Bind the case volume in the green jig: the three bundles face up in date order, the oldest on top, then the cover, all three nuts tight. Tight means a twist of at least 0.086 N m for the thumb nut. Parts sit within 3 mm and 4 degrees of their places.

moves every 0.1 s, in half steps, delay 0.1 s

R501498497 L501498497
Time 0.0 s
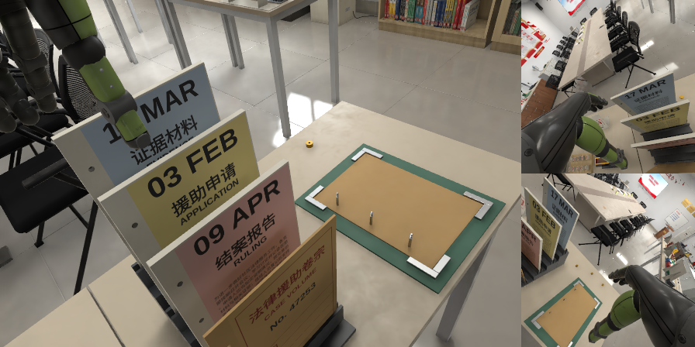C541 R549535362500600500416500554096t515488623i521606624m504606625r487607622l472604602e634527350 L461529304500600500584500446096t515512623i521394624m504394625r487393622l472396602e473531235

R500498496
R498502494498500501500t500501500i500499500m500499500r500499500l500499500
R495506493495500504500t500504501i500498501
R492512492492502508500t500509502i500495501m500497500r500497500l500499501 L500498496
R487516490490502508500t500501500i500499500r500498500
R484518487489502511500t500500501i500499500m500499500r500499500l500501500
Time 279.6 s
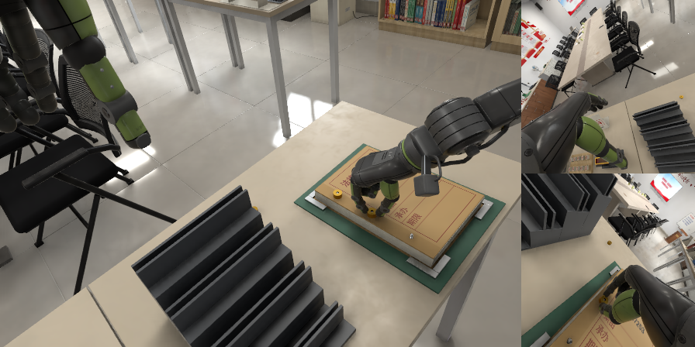C541 R530629362500600501411500546006t516531624i516560626m506545570r490541562l479540556e626570365 L461529304500600500584500446096t515512623i521394624m504394625r487393622l472396602e472531235

Rt495498500i504502500
Rt489501500i509499500
Rt487505500i512496500
Rt491507500i509494500
Rt499509499i502492499
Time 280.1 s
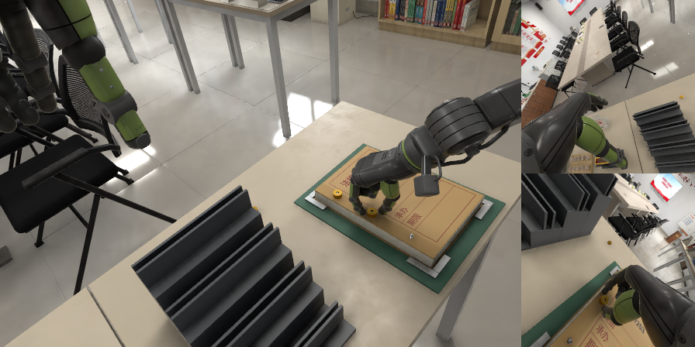C541 R530629362500600501411500547008t506530624i524562626m506545570r490541562l479540556e626570365 L461529304500600500584500446096t515512623i521394624m504394625r487393622l472396602e472531235

Rt507512498i495487497
Rt511514497i493485495
Rt513509498i495489496
hold
Rt512510497i496489495
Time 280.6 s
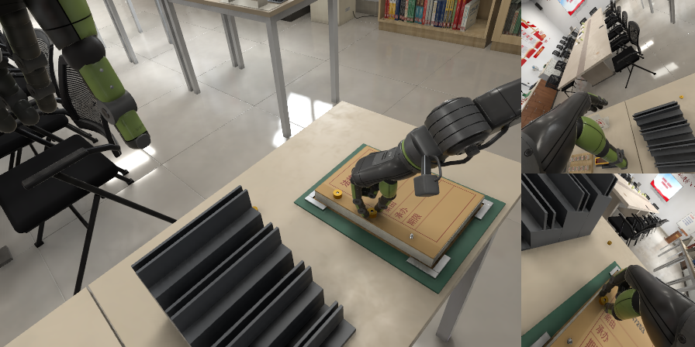C541 R530629362500600501411500547000t506537624i525555626m506545570r490541562l479540556e626570365 L461529304500600500584500446096t515512623i521394624m504394625r487393622l472396602e472531235

Rt512511497i495488495
Rt512512496i495488494
Rt512513495i495487494
Rt511515494
Rt510516494
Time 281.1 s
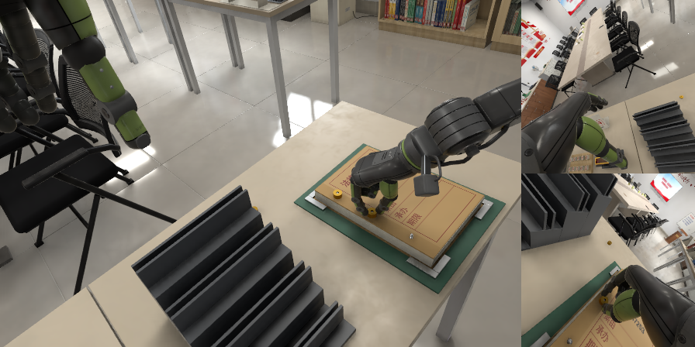C541 R530629362500600501411500546003t511533624i519558626m506545570r490541562l479540556e626570365 L461529304500600500584500446096t515512623i521394624m504394625r487393622l472396602e472531235

hold
Rt504500500i499501500
Rt503497500i499504500
Rt502496500i499505500
Rt498497500i502503500
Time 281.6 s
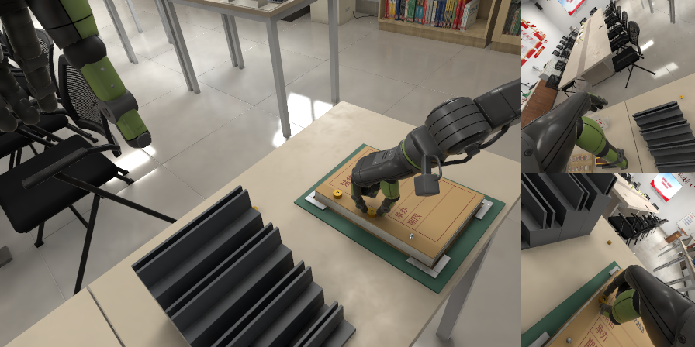C541 R530629362500600501411500547008t516530624i516562626m506545570r490541562l479540556e626570365 L461529304500600500584500446096t515512623i521394624m504394625r487393622l472396602e472531235

Rt492500500i507500500
Rt487504500i511496500
Rt488506500i511494500
Rt495508499i505493499
Rt504511499i498489498
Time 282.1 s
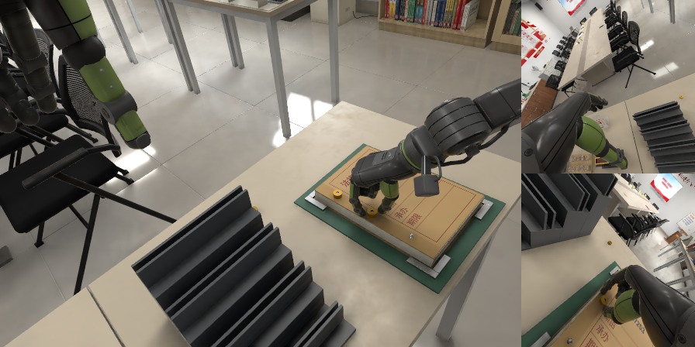C541 R530629362500600501411500546004t503533625i528559626m506545570r490541562l479540556e626570365 L461529304500600500584500446096t515512623i521394624m504394625r487393622l472396602e472531235

Rt510514497i493485495
Rt513509498
Rt513509498i495489496
Ri495489496
Rt512511497i495489495
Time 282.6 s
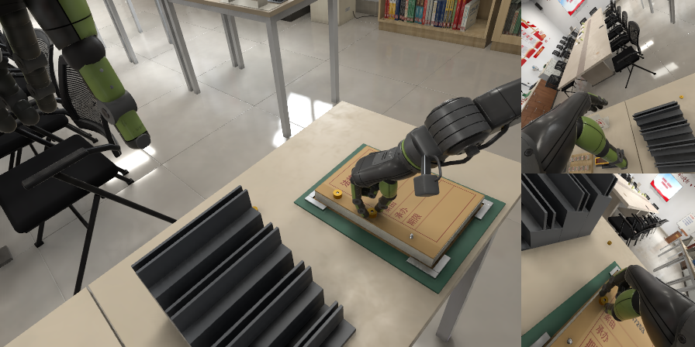C541 R530629362500600501412500547000t507536624i525556626m506545570r490541562l479540556e626570365 L461529304500600500584500446096t515512623i521394624m504394625r487393622l472396602e472531235

Rt511512496i495487494
Rt510514495i496486494
Rt509515494i496486494
hold
R500498496t508517494i499485494
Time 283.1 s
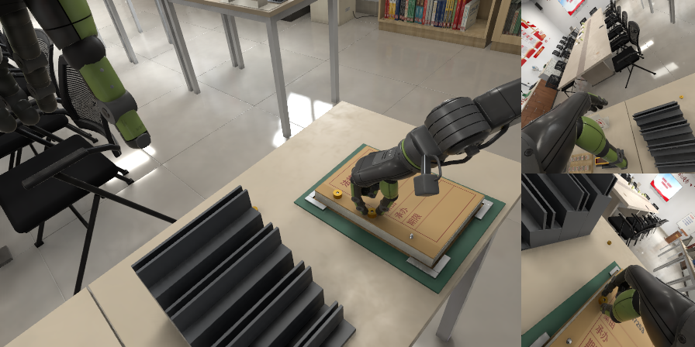C541 R530629362500600501411500547004t514533625i518559626m506545570r490541562l479540556e626570365 L461529304500600500584500446096t515512623i521394624m504394625r487393622l472396602e472531235

Rt502500500i499500500
Rt501498500i499503500
Rt500496500i499505500
Rt499497499i500503499
Rt494498499i505502499
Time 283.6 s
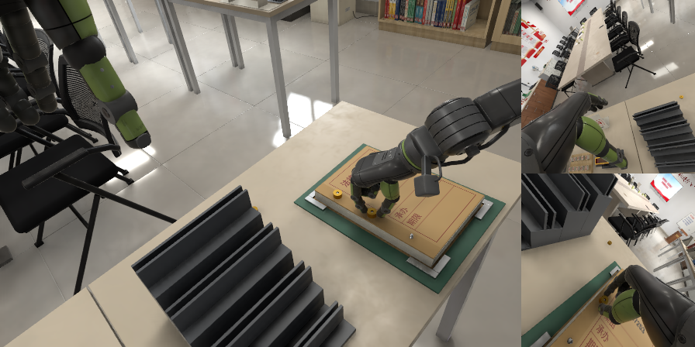C541 R530629361500600501411500546008t516530625i515562626m506545570r490541562l479540556e626570365 L461529304500600500584500446096t515512623i521394624m504394625r487393622l472396602e472531235

Rt489502500i510498500
Rt487505500i512495500
Rt492507500i508493500
Rt501510499i501491499
Rt509513498i495487497
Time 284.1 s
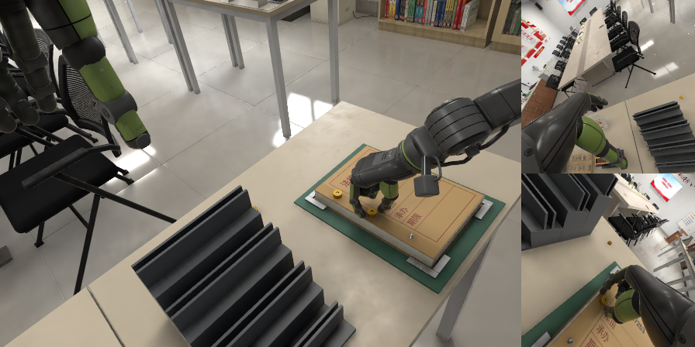C541 R530629362500600501411500546002t503534624i528558625m506545570r490541562l479540556e626570365 L461529304500600500584500446096t515512623i521394624m504394625r487393622l472396602e472531235

Rt511514497i493485495
Rt512509498i495490496
Ri495490496
Rt512510497
Rt512511497i496489495
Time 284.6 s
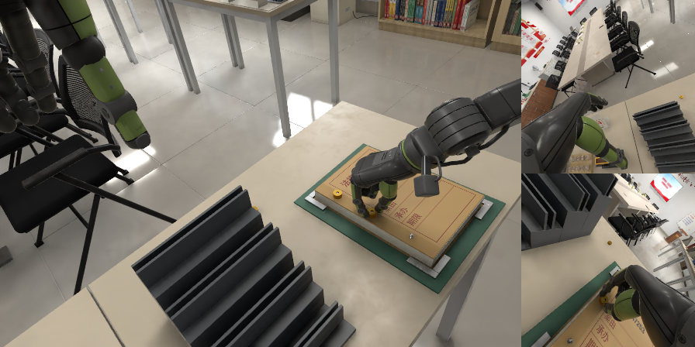C541 R530629362500600501411500547000t507536624i524556626m506545570r490541562l479540556e626570365 L461529304500600500584500446096t515512623i521394624m504394625r487393622l472396602e472531235

Rt512513495i496488494
Ri496487494
Rt511515494
hold
Rt508517494i500485495
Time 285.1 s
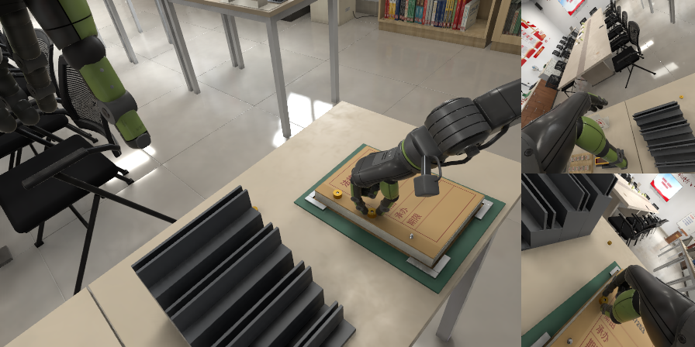C541 R530629362500600501411500547004t514533624i518559626m506545570r490541562l479540556e626570365 L461529304500600500584500446096t515512623i521394624m504394625r487393622l472396602e472531235

Rt502499500i498502500
Rt501496500i498505500
hold
Rt496497500i503503500
Rt491501500i509499500
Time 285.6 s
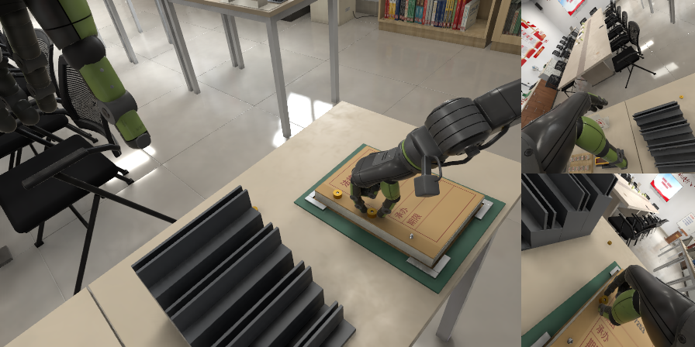C541 R530629362500600501411500547009t516530624i515563626m506545570r490541562l479540556e626570365 L461529304500600500584500446096t515512623i521394624m504394625r487393622l472396602e472531235

Rt487504500i512496500
Rt489506500i510494500
Rt496508499i503492499
Rt506512498i497488497
Rt511515497i493485495
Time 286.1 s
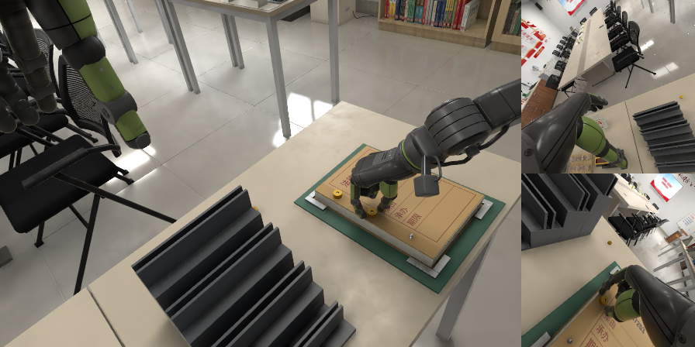C541 R530629362500600501411500547000t503535624i528556626m506545570r490541562l479540556e626570365 L461529304500600500584500446096t515512623i521394624m504394625r487393622l472396602e472531235

Rt513509499i494489496
hold
Rt513509498
Rt512511496i496489495
Rt512512496
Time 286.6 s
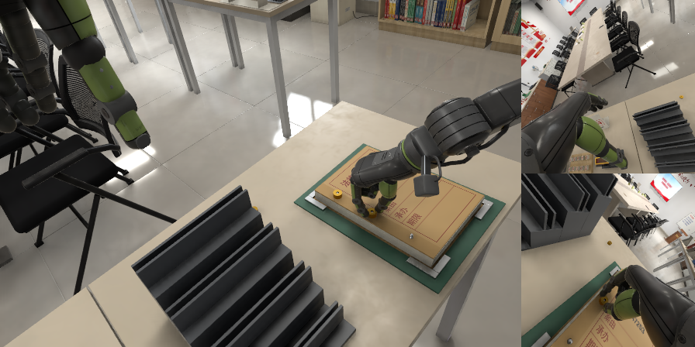C541 R530629362500600501411500547000t507535625i524556626m506545570r490541562l479540556e626570365 L461529304500600500584500446096t515512623i521394624m504394625r487393622l472396602e472531235

Rt512513495i495487494
Rt511514495
Rt511516494
hold
Rt504500500i499501500
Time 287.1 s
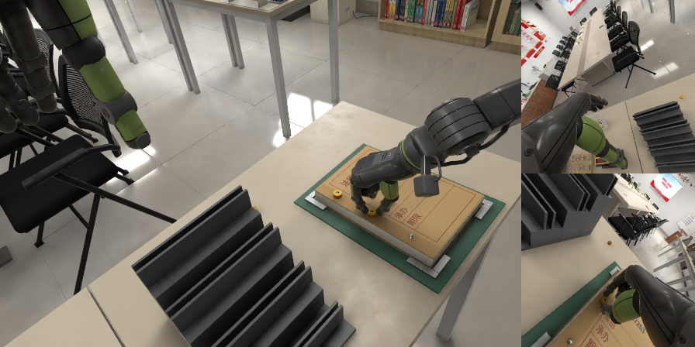C541 R530629362500600501412500547004t513532624i517559626m506545570r490541562l479540556e626570365 L461529304500600500584500446096t515512623i521394624m504394625r487393622l472396602e472531235

Rt503497500i499503500
Rt502496500i499505500
R498498496t499497499i501503499
Rt492499500i506501500
Rt488503500i511497500
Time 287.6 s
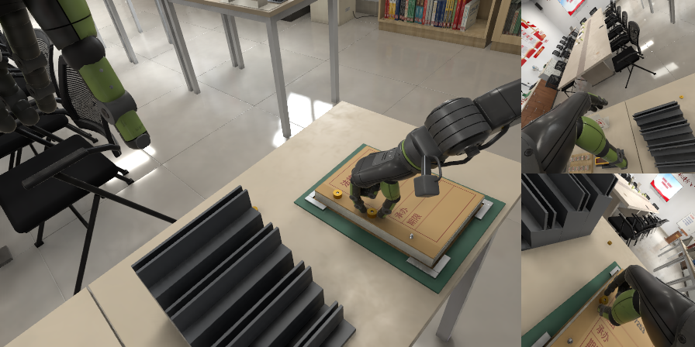C541 R530629361500600501411500546010t516529624i516563626m506545570r490541562l479540556e626570365 L461529304500600500584500446096t515512623i521394624m504394625r487393622l472396602e472531235

Rt487506500i511494500
Rt493508499i506493499
Rt502510499i499490498
Rt510514498i495487496
Rt512514497i494486495
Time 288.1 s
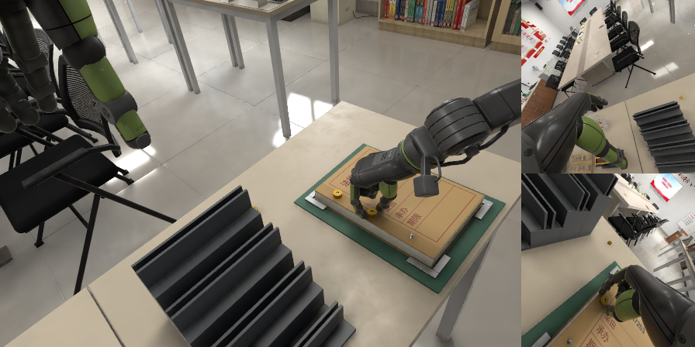C541 R530629362500600501411500547000t504537624i527555625m506545570r490541562l479540556e626570365 L461529304500600500584500446096t515512623i521394624m504394625r487393622l472396602e472531235

Rt513509499i495489497
Rt513509498i495489496
Rt513509497i495489495
Rt512511496i495488494
Rt511513495i495487494
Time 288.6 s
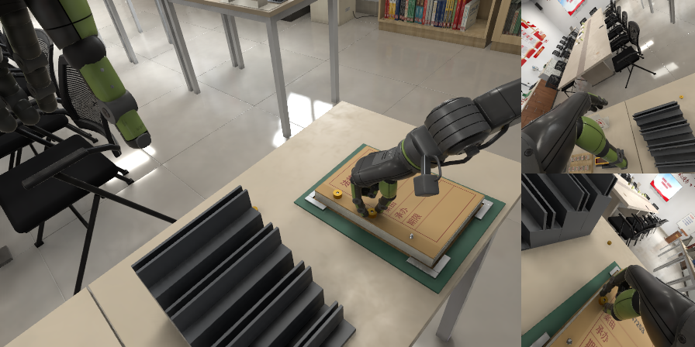C541 R530629362500600501412500547001t509535625i523557626m506545570r490541562l479540556e626570365 L461529304500600500584500446096t515512623i521394624m504394625r487393622l472396602e472531235

hold
Rt509516494i497486494
Rt508517494i499485495
hold
Rt502499499i500502500
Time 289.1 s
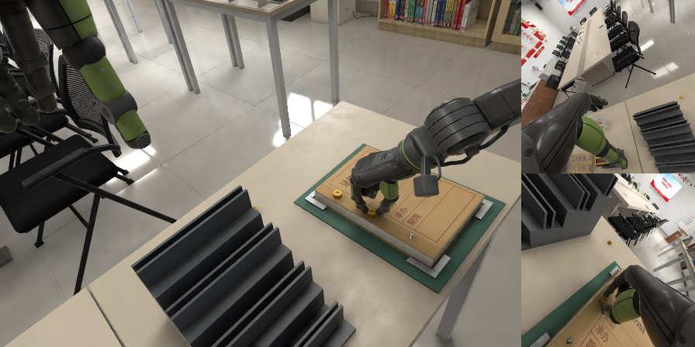C541 R530629362500600501411500547004t515533624i516559626m506545570r490541562l479540556e626570365 L461529304500600500584500446096t515512623i521394624m504394625r487393622l472396602e472531235

Rt501495500i499505500
Rt500496500i500505500
Rt495498500i504503500
Rt489502500i509499500
Rt487505500i512495500
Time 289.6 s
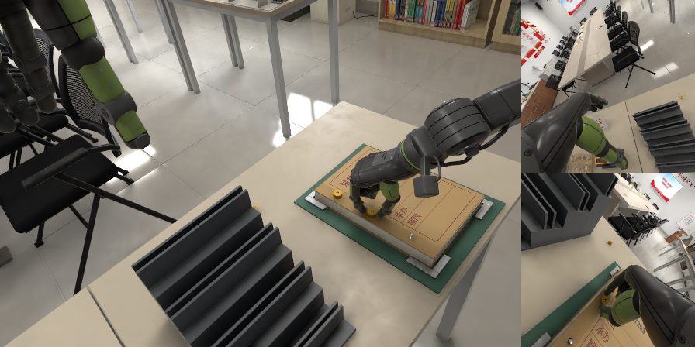C541 R530629361500600501411500546010t514529624i518563626m506545570r490541562l479540556e626570365 L461529304500600500584500446096t515512623i521394624m504394625r487393622l472396602e472531235

Rt491507500i509494500
Rt499509499i502492498
Rt507512498i496488496
Rt511514497i493485495
Rt513509499i495489497
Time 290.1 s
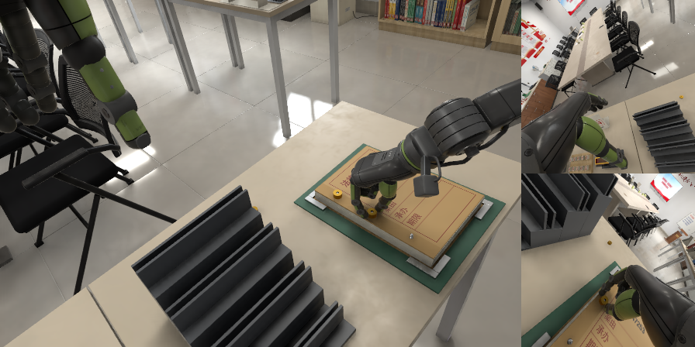C541 R530629362500600501411500547000t505537624i526555625m506545570r490541562l479540556e626570365 L461529304500600500584500446096t515512623i521394624m504394625r487393622l472396602e472531235

Rt512509498
R501498497i496490496
Rt512511496i496489495
Rt512512495i495488494
Rt512514495
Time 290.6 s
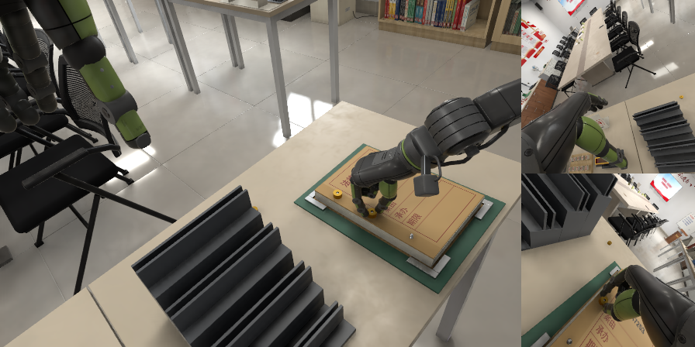C541 R530629362500600501411500547001t508535624i523556626m506545570r490541562l479540556e626570365 L461529304500600500584500446096t515512623i521394624m504394625r487393622l472396602e472531235

Rt511515495i496486494
hold
Rt509517494
Rt503500499i499501500
Rt502497499i499504500
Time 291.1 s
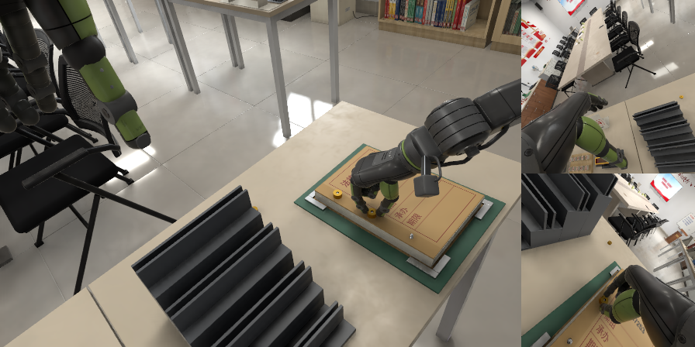C541 R530629362500600501411500547004t515532625i516559626m506545570r490541562l479540556e626570365 L461529304500600500584500446096t515512623i521394624m504394625r487393622l472396602e472531235

Rt501496499i499505500
Rt498498500i502503500
Rt492500500i508500500
Rt488504500i512497500
Rt488506500i511494500
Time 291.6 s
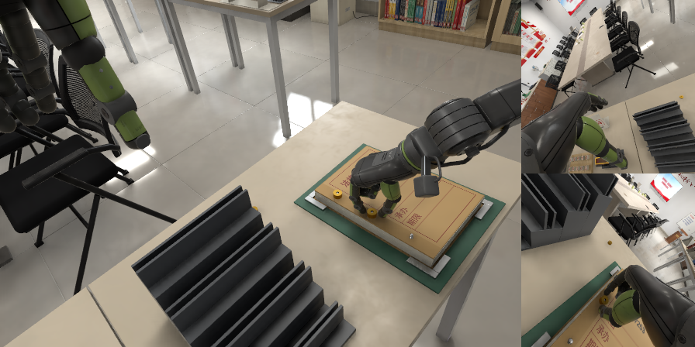C541 R530629361500600501411500546010t513529624i518563626m506545570r490541562l479540556e626570365 L461529304500600500584500446096t515512623i521394624m504394625r487393622l472396602e472531235

Rt495508500i505493499
Rt504511499i498489497
Rt510514498i493486496
Rt514510499
Rt513509498
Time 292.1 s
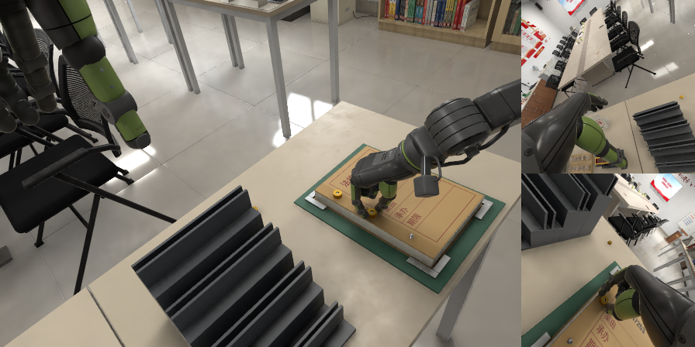C541 R530629362500600501411500547000t505537624i526555626m506545570r490541562l479540556e626570365 L461529304500600500584500446096t515512623i521394624m504394625r487393622l472396602e472531235

hold
Rt512511497i496489495
Rt511512496i495488494
Rt511513495i495487494
Rt511515494
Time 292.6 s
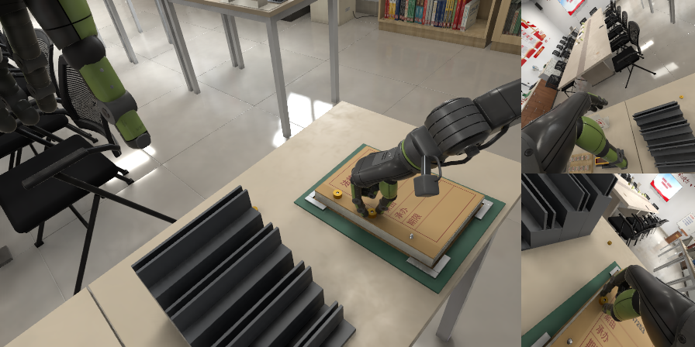C541 R530629362500600501411500547002t509534625i522557626m506545570r490541562l479540556e626570365 L461529304500600500584500446096t515512623i521394624m504394625r487393622l472396602e472531235

Ri498486494
Rt509517494
Rt504500500i497501500
Rt503498500i498503500
Rt502496500i498505500
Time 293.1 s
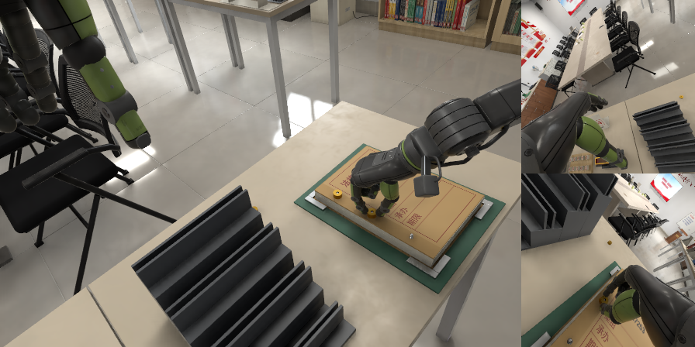C541 R530629362500600501411500547006t515532625i516560626m506545570r490541562l479540556e626570365 L461529304500600500584500446096t515512623i521394624m504394625r487393622l472396602e472531235

Rt500497499i500503499
Rt494499500i505502500
Rt489502500i510498500
Rt487506500i512495500
Rt492507500i508493500
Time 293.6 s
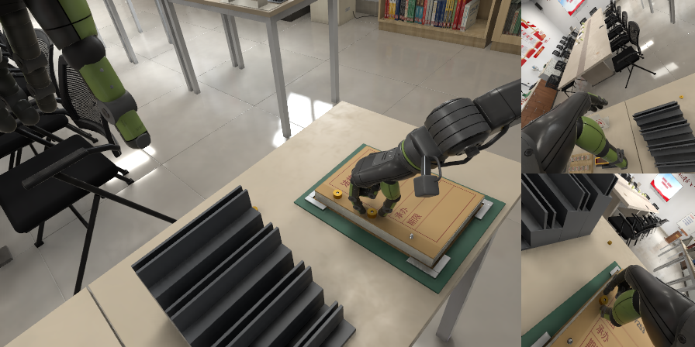C541 R530629362500600501411500547009t508530624i523562626m506545570r490541562l479540556e626570365 L461529304500600500584500446096t515512623i521394624m504394625r487393622l472396602e472531235

Rt501510499i501491499
Rt509513498i495487496
Rt512514497i493485495
Rt512509498i494489496
Rt512509498
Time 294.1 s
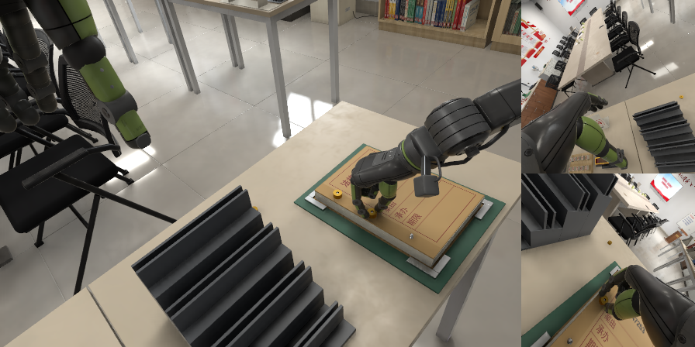C541 R530629362500600501412500547000t505537624i526555626m506545570r490541562l479540556e626570365 L461529304500600500584500446096t515512623i521394624m504394625r487393622l472396602e472531235

Rt512510497
Rt512511496i496489495
Rt512513495i496488494
Rt512514495i496487494
R501498497i497486494
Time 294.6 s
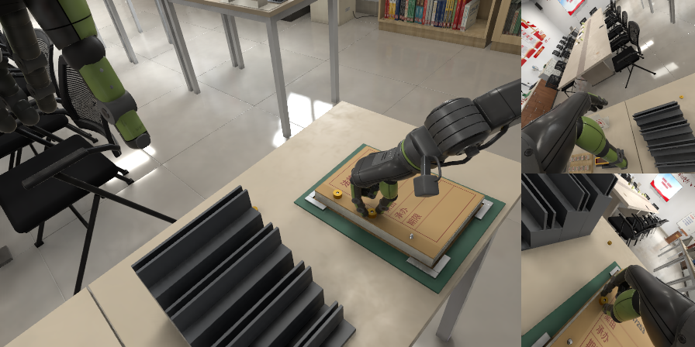C541 R530629362500600501411500546002t509534624i521558626m506545570r490541562l479540556e626570365 L461529304500600500584500446096t515512623i521394624m504394625r487393622l472396602e472531235

Rt510516494
hold
Rt504499499i499502500
Rt503497500i499505500
Rt501496500
